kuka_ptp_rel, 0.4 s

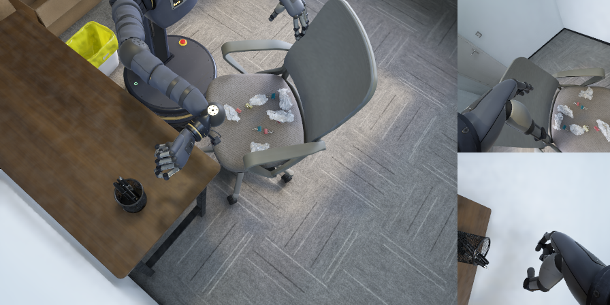R joints 116 37 -131 49 -141 98 -154, 583 -623 985, -63 -70 -33, 68 -71 21, 24, tips 17 20 107, 16 74 107, 6 43 74, -10 40 66, -21 39 60. L joints 101 11 -56 79 58 -110 54, 584 29 1005, 0 0 -100, -100 0 0, 96, tips 15 12 123, 21 -106 124, 4 -106 125, -13 -107 122, -28 -104 102. Torso joints 438. Camera 930 -815 1927, -20 35 -92, 78 63 7

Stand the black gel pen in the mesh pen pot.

END
